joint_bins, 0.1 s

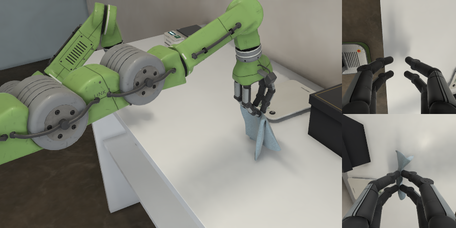R joints -14 84 -5 22 141 111 -22, 758 -40 1038, 19 0 -98, -98 0 -19, 0, tips 18 -3 147, 18 11 148, -18 8 147, -18 -8 147. L joints 10 -12 86 52 120 150 -71, 535 268 995, 21 0 -98, 98 0 21, 25, tips 19 20 147, 18 -20 146, -18 -20 147, -18 20 147. Torso joints 685. Camera 187 -792 1599, 34 78 -52, 89 -44 -7

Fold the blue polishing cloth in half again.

128 117 139 134 120 145 118 1 128 128 128 128 128 128 128 128 128 128 128 128 128 128 129 127 127 129 127 50 128 128 128 128 128 128 128 128 128 128 128 128 127
